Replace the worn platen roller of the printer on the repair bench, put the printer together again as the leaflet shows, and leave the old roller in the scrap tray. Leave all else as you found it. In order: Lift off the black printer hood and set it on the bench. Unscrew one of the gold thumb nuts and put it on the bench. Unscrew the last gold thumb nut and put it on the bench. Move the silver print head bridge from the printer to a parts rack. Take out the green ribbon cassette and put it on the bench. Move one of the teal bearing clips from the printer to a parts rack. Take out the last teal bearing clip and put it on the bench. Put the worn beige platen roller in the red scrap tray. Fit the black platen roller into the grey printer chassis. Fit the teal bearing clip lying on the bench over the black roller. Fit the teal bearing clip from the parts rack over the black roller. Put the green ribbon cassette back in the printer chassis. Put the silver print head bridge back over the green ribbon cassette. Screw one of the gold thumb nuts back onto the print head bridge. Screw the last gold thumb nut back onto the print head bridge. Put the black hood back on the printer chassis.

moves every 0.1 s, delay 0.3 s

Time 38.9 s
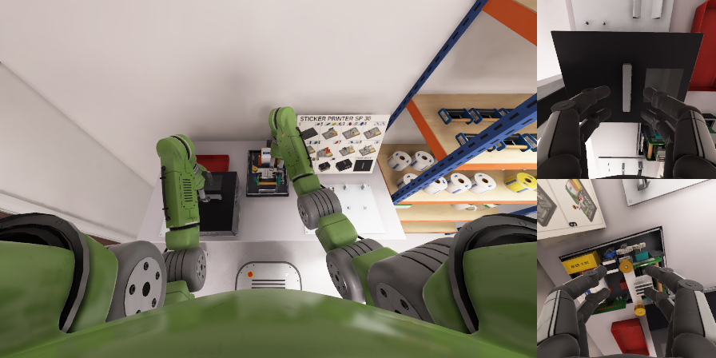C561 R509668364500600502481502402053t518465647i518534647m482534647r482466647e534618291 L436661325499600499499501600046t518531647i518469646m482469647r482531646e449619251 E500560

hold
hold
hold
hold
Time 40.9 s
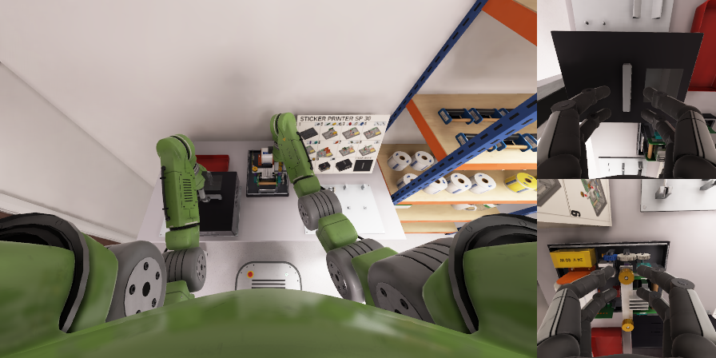C561 R511674363501600501503501400029t518477646i518522646m482522646r482478646e534619290 L436661325499600499499501600046t518531647i518469646m482469647r482531646e449619251 E500560

R501505499
R500506499t500495501
R500507499
R500507499500499500500
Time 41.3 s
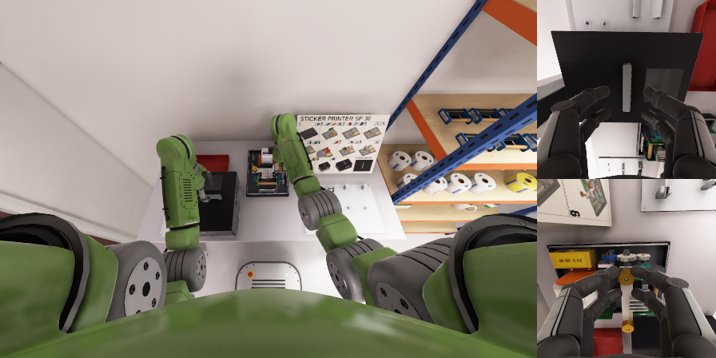C561 R511675364501600501503501400021t518480646i518517645m482518645r482482645e534619290 L436661325499600499499501600046t518531647i518469646m482469647r482531646e449619251 E500560

R501506499
R501503499
R501501499
hold
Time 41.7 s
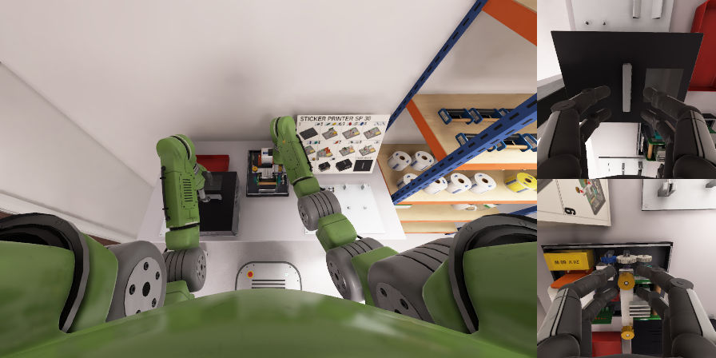C561 R511678364501600500503500400028t518477647i518522646m482522646r482478646e534620290 L436661325499600499499501600046t518531647i518469646m482469647r482531646e449619251 E500560

hold
Rt500503500i500498500m500498500r500502500
Rt500505500i500496500m500496500r500504500
Ri500495500m500495500r500505500
Rt500505500i500495500m500495500r500505500
Rt500505500i500495500m500495500r500505500
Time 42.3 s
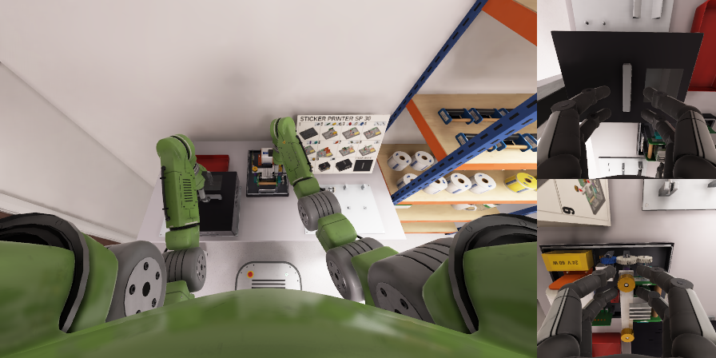C561 R511679364501600501504501400026t518479646i518521646m482521646r482479646e534621290 L436661325499600499499501600046t518531647i518469646m482469647r482531646e449619251 E500560

Rt500505500i500495500m500495500r500505500
Rt500505500i500495500m500495500r500505500
Rt500505500i500495500m500500501r500499500
Rt500505500i500495500m500501500
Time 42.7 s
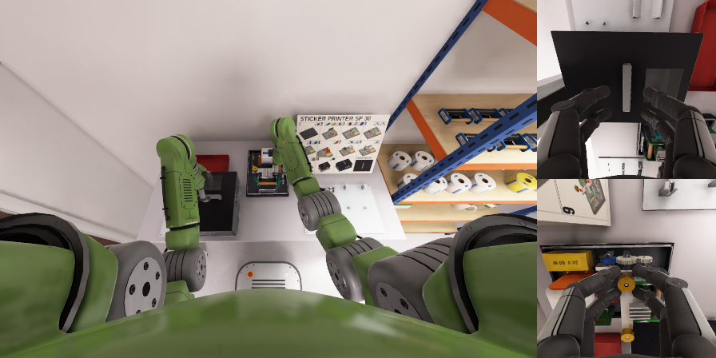C561 R511679364501600501504501400013t518486646i518515646m482515646r482485646e534621290 L436661325499600499499501600046t518531647i518469646m482469647r482531646e449619251 E500560

Rt500505500i500500499r500498500
Rt500502499i500496498m500495498r500504499
Rt500506496i500489495m500489496r500511496
Rt500510494i500483492m500483493r500517493
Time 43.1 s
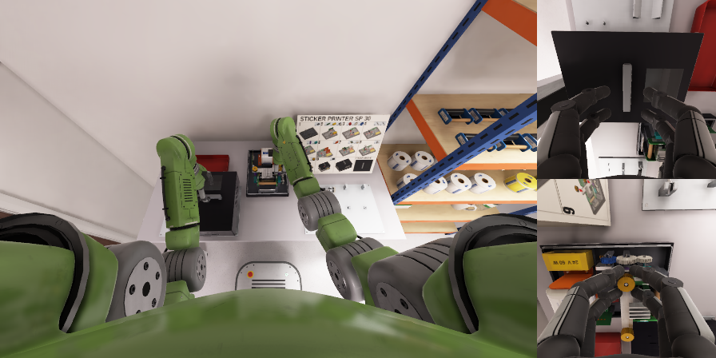C561 R511679364501600501504501400006t518490647i518512647m482514647r482485647e534621290 L436661325499600499499501600046t518531647i518469646m482469647r482531646e449619251 E500560

Rt500511494i500482492m500483493r500516493
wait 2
Rt500510496i500484493m500485494r500515494
Rt500504498i500491496m500492497r500508497
Rt500497500i500500499m500500499r500501500
Rt500494500i500503500m500503500r500498500
Rr500497501
Ri500503500m500503501
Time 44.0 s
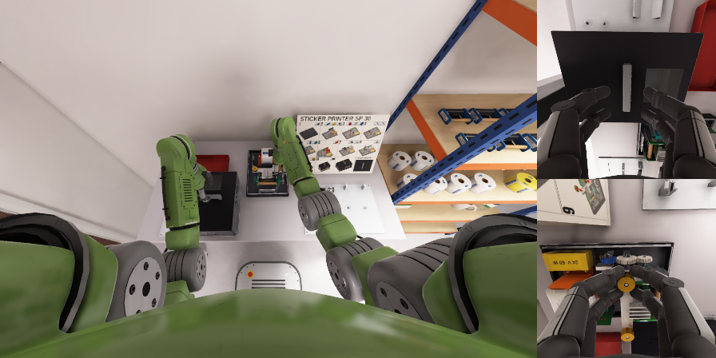C561 R511679364501600501503501400006t518490646i518512647m482512646r482487646e535621290 L436661325499600499499501600046t518531647i518469646m482469647r482531646e449619251 E500560

R500499499r500497501
R500498499
hold
hold
Rr500501500
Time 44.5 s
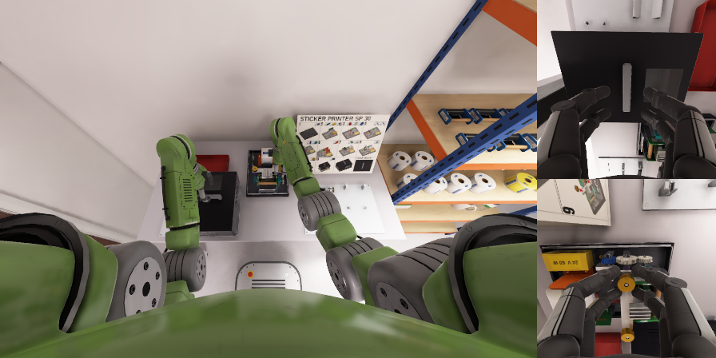C561 R511679364501600501504501400015t518484646i518515646m482515646r482485647e534621290 L436661325499600499499501600046t518531647i518469646m482469647r482531646e449619251 E500560

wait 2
Rt500505500i500496500m500495500r500505500
Rr500505500
Rt500505500i500496500m500495500r500506500
Rt500505500i500496500r500506500
R501499499t500505500i500501500m500499499r500502499
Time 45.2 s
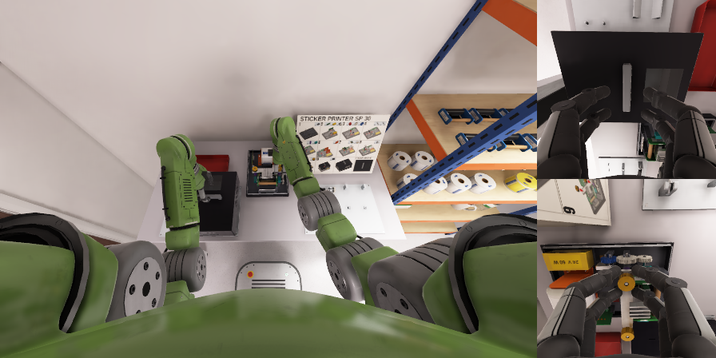C561 R511678364501600501504501400011t518487646i518514646m482513647r482487647e534621290 L436661325499600499499501600046t518531647i518469646m482469647r482531646e449619251 E500560

Rt500505500i500500499r500501499
Rt500503498i500493497m500492497r500509496
Rt500505497i500490497m500488496r500512496
Rr500511496
